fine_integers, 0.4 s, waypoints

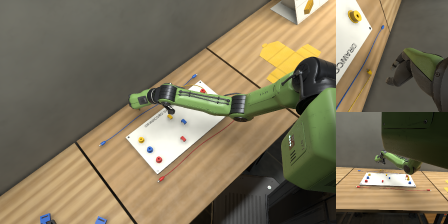R 656 -327 105, 37 -63 -68, 86 51 0, 16, tips 15 25 125, 16 69 126, 6 43 74, -10 40 66. Base. Camera 369 298 1104, 12 -49 -86, -99 -13 -6
65605,-32749,10478,11809,20694,-5075,1585,1520,2505,12459,1557,6869,12594,649,4312,7422,-989,4040,6559,0,0,0

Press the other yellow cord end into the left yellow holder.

65641,-32728,6628,11832,20654,-5113,1569,1510,2517,12458,1546,6925,12592,564,4323,7392,-987,4038,6506,1,-1,0
